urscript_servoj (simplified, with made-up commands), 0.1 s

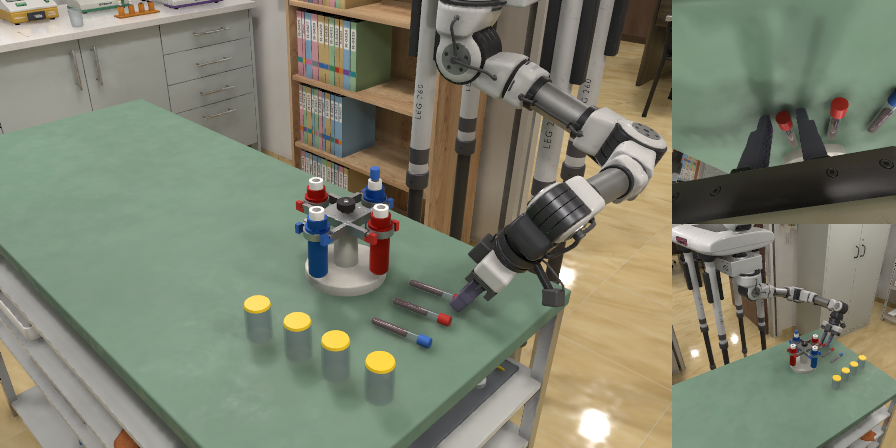R joints -90 71 86 100 77 92 79, 636 207 17, 0 -52 -85, 100 0 0, 28. Torso joints 688. Base. Camera 1400 506 608, -71 -50 -50, -58 81 0
servoj([-1.5668, 1.2356, 1.4926, 1.7414, 1.3455, 1.6098, 1.3851])
rq_move(190)
set_torso([0.688])
set_base([0.000, 0.000, 0.0000])

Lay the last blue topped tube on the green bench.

servoj([-1.5667, 1.2448, 1.4871, 1.7553, 1.3442, 1.6107, 1.3708])
set_base([0.000, 0.000, 0.0001])
